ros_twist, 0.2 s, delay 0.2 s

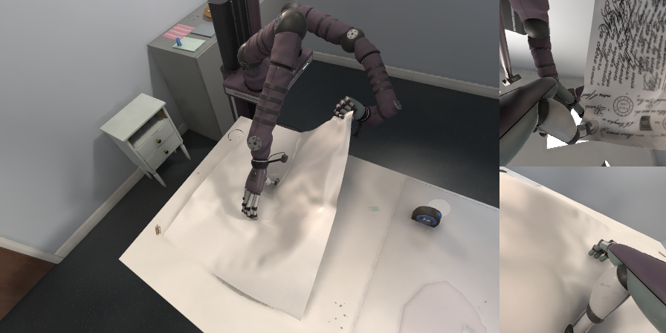R 392 -652 895, 27 -3 -96, 2 -100 4, 114, tips 14 -48 119, 21 134 124, 4 135 122, -12 134 119, -31 134 100. L 530 -326 1109, 12 -83 54, 97 -1 -24, 0, tips 14 -34 140, 16 -43 141, 7 -38 65, -9 -36 58, -23 -35 52. Camera 664 -994 1754, -40 42 -81, 83 54 -13

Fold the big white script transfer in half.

right_twist: {linear: {x: 0.032, y: 0.003, z: 0.001}, angular: {x: 0.00, y: 0.00, z: 0.00}}
right_gripper: {position: 0.114}
right_thumb: {thumb_x: 0.000, thumb_y: 0.000, thumb_z: 0.000}
right_index: {index_x: 0.000, index_y: 0.000, index_z: 0.000}
right_middle: {middle_x: 0.000, middle_y: -0.005, middle_z: 0.004}
right_ring: {ring_x: 0.000, ring_y: 0.000, ring_z: 0.000}
right_little: {little_x: 0.000, little_y: 0.000, little_z: 0.000}
left_twist: {linear: {x: -0.013, y: 0.006, z: 0.017}, angular: {x: -0.01, y: -0.14, z: 0.00}}
left_gripper: {position: 0.000}
left_thumb: {thumb_x: 0.000, thumb_y: 0.000, thumb_z: 0.000}
left_index: {index_x: 0.000, index_y: 0.000, index_z: 0.000}
left_middle: {middle_x: 0.000, middle_y: 0.000, middle_z: 0.000}
left_ring: {ring_x: 0.000, ring_y: 0.000, ring_z: 0.000}
left_little: {little_x: 0.000, little_y: 0.000, little_z: 0.000}
